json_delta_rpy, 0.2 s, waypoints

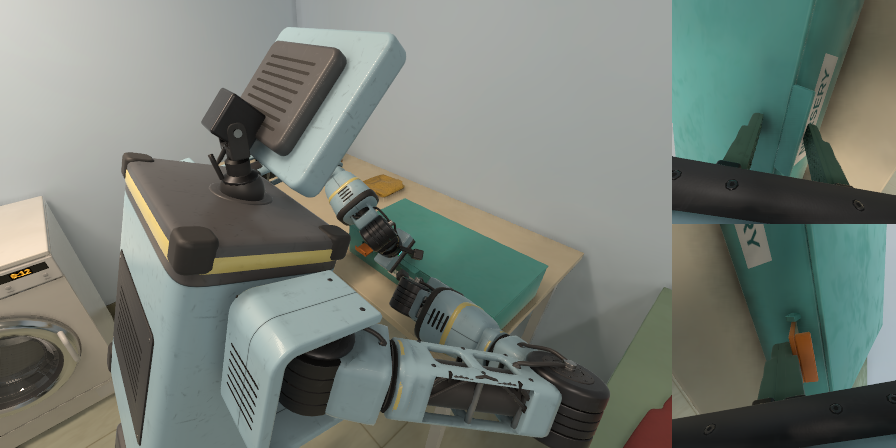R 509 -160 888, 76 0 -65, 65 1 76, 0. L 539 5 912, 62 0 -79, -79 0 -62, 45. Base. Camera -76 -476 1547, 50 67 -55, 79 -61 -2

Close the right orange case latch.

{"right": {"position": {"x": 4.0, "y": 0.2, "z": 11.0}}, "left": {"position": {"x": 0.3, "y": 0.2, "z": -4.8}, "rotation": {"roll": 0.2, "pitch": 0.8, "yaw": -0.1}, "grip": 0.40}, "base": {"forward": -0.2, "left": 0.0, "turn_left": 0.0}}
